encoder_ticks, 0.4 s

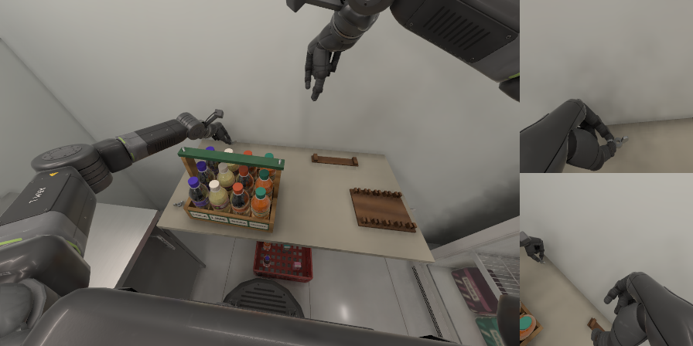R joints 110 28 -80 92 79 -86 53, 514 -62 1289, 0 1 -100, 98 21 0, 27, tips 15 18 124, 15 76 125, 6 43 74, -10 40 66, -21 39 59. L joints 73 42 -86 70 67 -34 62, 658 223 977, 13 -48 -87, -97 -26 0, 0, tips 15 -38 124, 17 -52 125, 6 -44 70, -10 -40 62, -21 -39 56. Torso joints 396. Head 7 50. Camera 70 11 1484, 64 8 -77, 12 -99 0
3305,2366,1135,3090,2952,1072,2647,27,15,18,124,15,76,125,6,43,74,-10,40,66,-21,39,59,2879,2523,1068,2845,2809,1665,2755,0,15,-38,124,17,-52,125,6,-44,70,-10,-40,62,-21,-39,56,396,2129,2617

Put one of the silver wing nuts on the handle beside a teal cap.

3304,2366,1134,3091,2951,1074,2648,27,15,18,124,15,76,125,7,43,74,-10,39,66,-21,40,59,2949,2598,1069,3052,2849,1589,2742,0,16,-47,121,18,-44,122,6,-44,65,-10,-41,58,-21,-39,53,397,2129,2617
